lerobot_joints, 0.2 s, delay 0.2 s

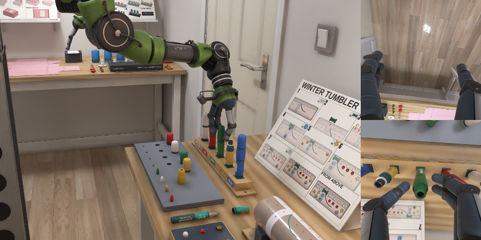R joints -10 14 67 -40 -87 -80, 539 -212 99, 0 0 -100, -7 100 0, 38, tips 0 -29 146, 12 27 146, -12 27 147. L joints 65 31 64 -38 -110 -74, 253 741 238, 0 0 -100, -100 0 0, 126, tips 0 75 145, 12 -74 147, -12 -74 147. Torso joints 841. Base. Camera 22 -1178 519, 34 88 -33, 93 -36 2
{"right_j1.pos": -9.6, "right_j2.pos": 13.8, "right_j3.pos": 67.4, "right_j4.pos": -39.5, "right_j5.pos": -86.6, "right_j6.pos": -80.3, "right_grip.pos": 30, "right_thumb_x.pos": 0.0, "right_thumb_y.pos": -28.5, "right_thumb_z.pos": 145.7, "right_index_x.pos": 11.5, "right_index_y.pos": 27.2, "right_index_z.pos": 146.4, "right_middle_x.pos": -11.5, "right_middle_y.pos": 26.8, "right_middle_z.pos": 147.0, "left_j1.pos": 65.0, "left_j2.pos": 31.5, "left_j3.pos": 64.1, "left_j4.pos": -38.3, "left_j5.pos": -110.2, "left_j6.pos": -73.9, "left_grip.pos": 100, "left_thumb_x.pos": 0.0, "left_thumb_y.pos": 75.2, "left_thumb_z.pos": 145.4, "left_index_x.pos": 11.5, "left_index_y.pos": -74.1, "left_index_z.pos": 146.5, "left_middle_x.pos": -11.5, "left_middle_y.pos": -74.1, "left_middle_z.pos": 146.5, "t1.pos": 841.5, "forward.pos": 0.0, "left.pos": 0.0, "turn_left.pos": 0.0}

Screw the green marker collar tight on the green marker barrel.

{"right_j1.pos": -8.1, "right_j2.pos": 6.0, "right_j3.pos": 77.5, "right_j4.pos": -35.8, "right_j5.pos": -62.8, "right_j6.pos": -114.6, "right_grip.pos": 30, "right_thumb_x.pos": 0.0, "right_thumb_y.pos": -28.4, "right_thumb_z.pos": 145.7, "right_index_x.pos": 11.5, "right_index_y.pos": 27.5, "right_index_z.pos": 146.3, "right_middle_x.pos": -11.5, "right_middle_y.pos": 26.7, "right_middle_z.pos": 147.0, "left_j1.pos": 65.0, "left_j2.pos": 31.5, "left_j3.pos": 64.0, "left_j4.pos": -38.3, "left_j5.pos": -110.2, "left_j6.pos": -73.9, "left_grip.pos": 100, "left_thumb_x.pos": 0.0, "left_thumb_y.pos": 75.2, "left_thumb_z.pos": 145.4, "left_index_x.pos": 11.5, "left_index_y.pos": -74.1, "left_index_z.pos": 146.5, "left_middle_x.pos": -11.5, "left_middle_y.pos": -74.1, "left_middle_z.pos": 146.5, "t1.pos": 841.5, "forward.pos": 0.0, "left.pos": 0.1, "turn_left.pos": 0.0}
